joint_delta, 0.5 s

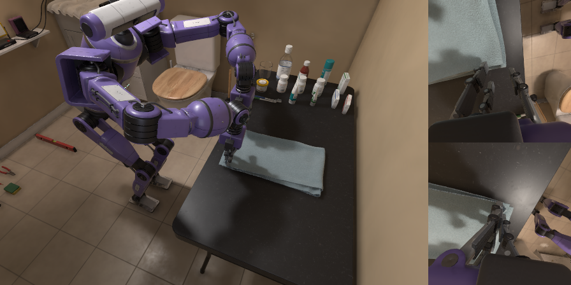R joints 122 59 -95 94 -81 75 -37, 615 -96 48, -8 -1 -100, -99 -10 8, 1. L joints 119 66 -85 104 93 -80 -26, 599 112 89, 1 0 -100, -100 0 -1, 42. Torso joints 307. Camera 811 -735 833, -26 64 -72, 93 38 0

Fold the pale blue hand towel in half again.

R502509500520498500511545
